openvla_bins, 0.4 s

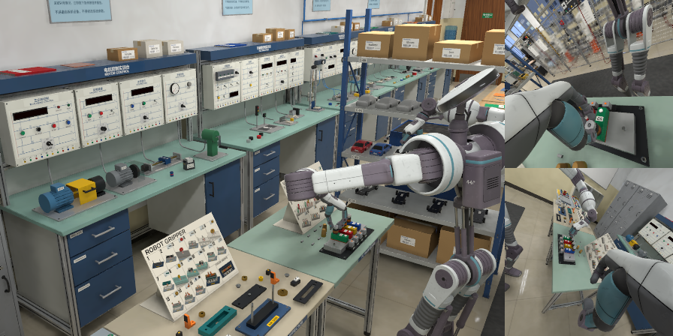R 882 -111 2634, 0 94 34, -93 12 -34, 22, tips 24 29 133, 25 88 135, 9 54 92. L 413 281 2342, 0 94 33, -100 2 -5, 16, tips 22 -39 153, 34 -76 154, 8 -74 154. Base. Camera 1169, 0 -94 -34

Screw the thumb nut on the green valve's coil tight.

128 128 128 128 128 128 47 128 128 128 128 128 128 128 128 128 128 128 128 128 163 140 1 128 128 128 128 129 128 128 128 128 128 128 128
